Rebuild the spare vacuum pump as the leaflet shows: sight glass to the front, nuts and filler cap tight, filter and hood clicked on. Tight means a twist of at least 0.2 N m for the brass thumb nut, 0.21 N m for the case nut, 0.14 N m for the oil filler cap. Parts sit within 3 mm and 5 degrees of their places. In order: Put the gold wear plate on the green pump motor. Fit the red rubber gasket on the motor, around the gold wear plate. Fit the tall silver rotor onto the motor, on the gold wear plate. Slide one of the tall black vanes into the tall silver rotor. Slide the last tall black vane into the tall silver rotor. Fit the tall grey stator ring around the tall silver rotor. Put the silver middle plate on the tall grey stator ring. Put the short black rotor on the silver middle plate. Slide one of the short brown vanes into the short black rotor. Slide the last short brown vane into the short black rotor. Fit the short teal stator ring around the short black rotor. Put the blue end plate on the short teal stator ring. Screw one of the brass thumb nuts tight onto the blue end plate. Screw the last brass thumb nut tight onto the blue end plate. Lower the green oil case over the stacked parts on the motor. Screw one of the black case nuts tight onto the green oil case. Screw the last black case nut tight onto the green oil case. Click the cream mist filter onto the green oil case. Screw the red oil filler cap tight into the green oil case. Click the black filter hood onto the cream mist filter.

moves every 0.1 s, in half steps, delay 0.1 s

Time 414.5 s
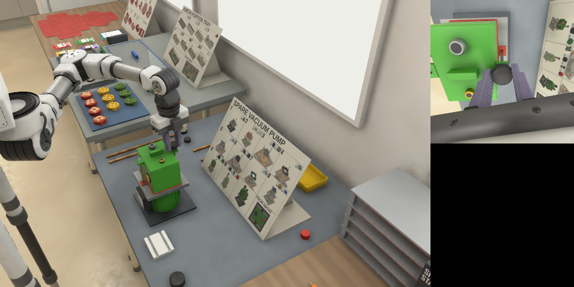C537 R461685489500600500582500557029e384635535

R499502498500602500500
R499502498500602500500
R499504498500602500500
R499502498502602499500
R499502498500600500500
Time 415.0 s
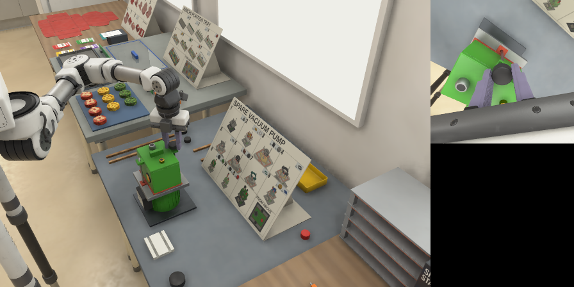C537 R461686489500600500594500467029e384639535

R499502498500600500500
R497502500500602500500e496484501
R497502500500602500500
R499502498500602500500
R500502500500602500500
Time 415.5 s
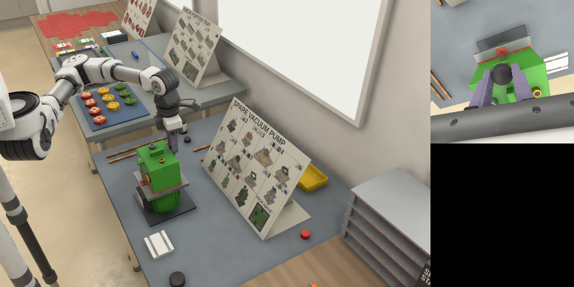C537 R461686489501600500529500404029e384639535

R500502500500594500500
R500502500500560500500
hold
hold
hold
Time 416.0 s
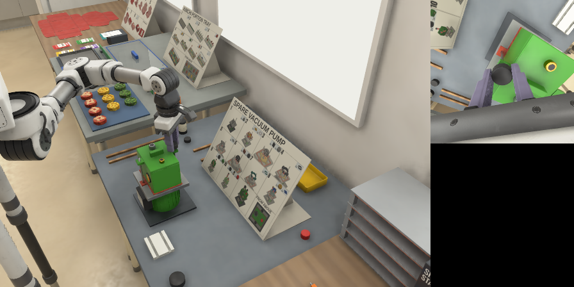C537 R461686489501600500466500406029e384641535

R500502500500500500515
R500502500500500500509
hold
hold
R500502500
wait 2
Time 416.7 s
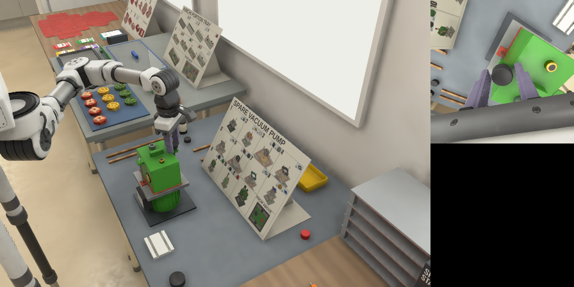C537 R461686489501600500466500406038e384641535

hold
R500500500500456500500
R500500500500412500500
R499500498500396500500
R499500498500394500500
R500500500500392500500
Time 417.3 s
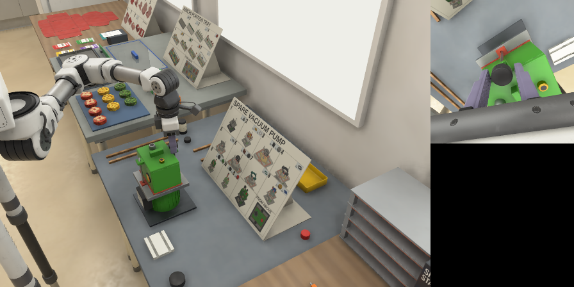C537 R461686488501600500527500404038e384639535

R500500500498394501500
R500500500498394501500
R500500500500394500500
R500500500500394500500
R500500500499394498500
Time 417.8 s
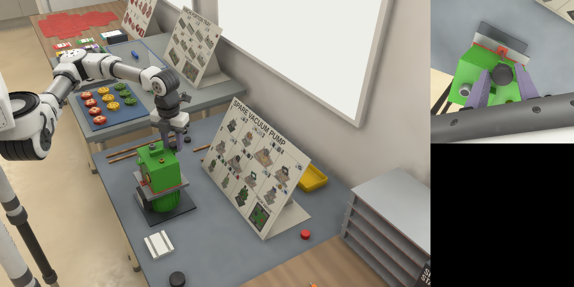C537 R461686488500600500596500470038e383633535

R501500502499394498500
R500500500500394500500
R500500500500392500500
R500498500500394500500e498484497
R500498500499394498500
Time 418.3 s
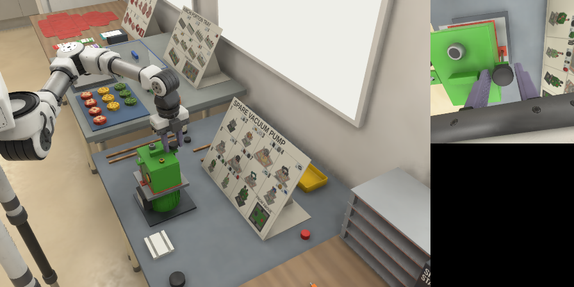C537 R461686488500600500576500564038e383628534

R500500500499394498500
R500500500498394501500
R500500500498394501500
R500500500500394500500
R500500500500394500500
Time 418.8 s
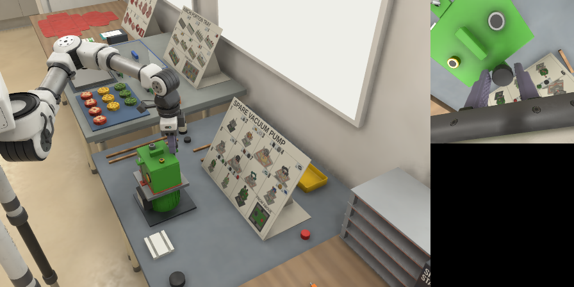C537 R461686489500600500488500599038e382622533

R500500500500394500500e499476496
R501500502500394500500
R500500500500394500500
R500500500500392500500e500500500
R500500500500394500500e500510503
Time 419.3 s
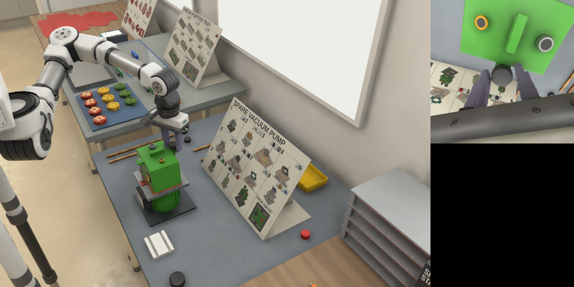C537 R461686489500600500410500543038e382614531

R500500500499394498500
R500500500500394500500
R500500500500400500500e501486494
R500500500500438500500
R500500500498478501500
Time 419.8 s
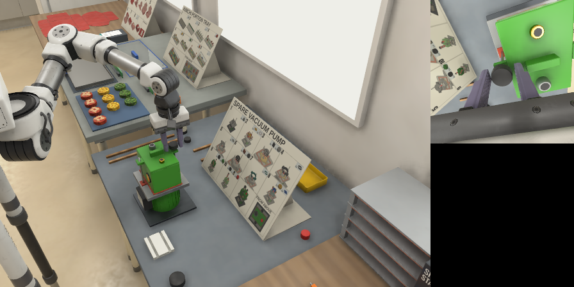C537 R461686489501600500412501453038e382612530

hold
hold
R500500500500500500462
hold
hold
hold
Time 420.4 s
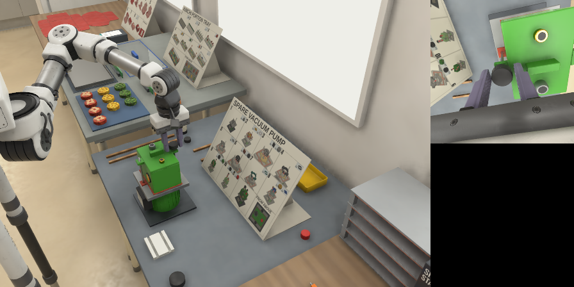C537 R461686489500600500414500449030e382612530

hold
hold
R499500498502542499500
R499500498502584499500e498530511
R499500498500600500500
R499500498500600500500
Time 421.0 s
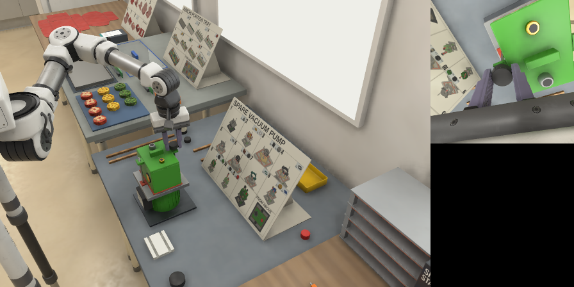C537 R461686489500600500403500477029e382615531

R499500498500600500500
R499500498500600500500
R500500500500600500500
R500500500500600500500
R500500500500600500500
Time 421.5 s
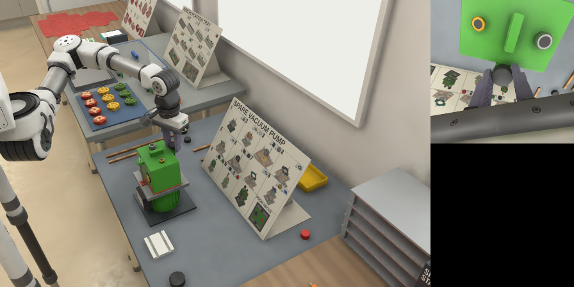C537 R461686489500600500424500565029e382622533

R500500500500598500500
R500500500500598500500
R497500500500600500500
R497500500500600500500e501528504
R497500500500600500500
